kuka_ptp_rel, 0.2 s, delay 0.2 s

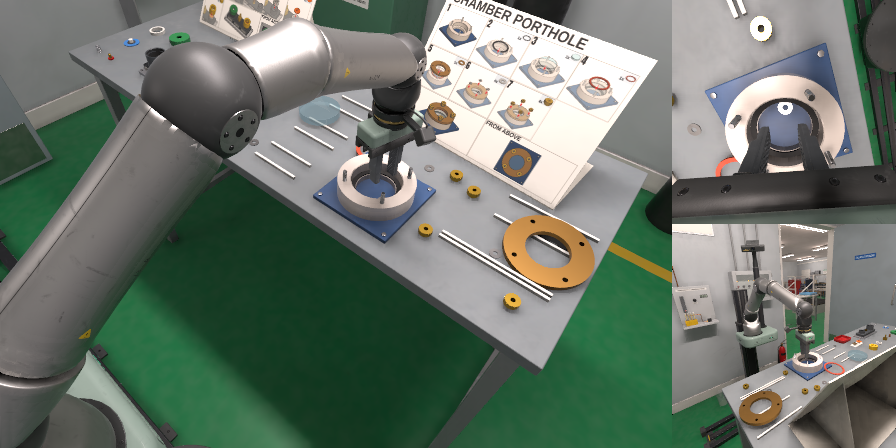R joints 8 48 12 66 -9 67 -71, 691 -14 77, 0 1 -100, -97 26 0, 31. Torso joints 505. Base. Camera 174 -328 621, 50 41 -76, 66 -75 2

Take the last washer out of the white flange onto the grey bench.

; hold
